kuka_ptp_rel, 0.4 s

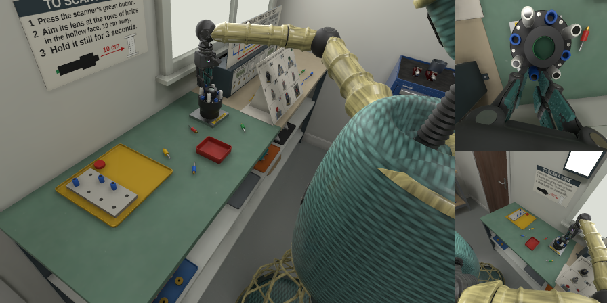R joints 103 60 76 88 96 88 -126, 798 -468 151, -1 0 -100, 45 89 -1, 21. Torso joints 618. Camera 214 503 743, 30 -69 -66, -87 -48 10

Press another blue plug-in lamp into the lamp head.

PTP_REL {A1 3.42, A2 -1.28, A3 0.59, A4 0.38, A5 1.97, A6 3.37, A7 4.51}
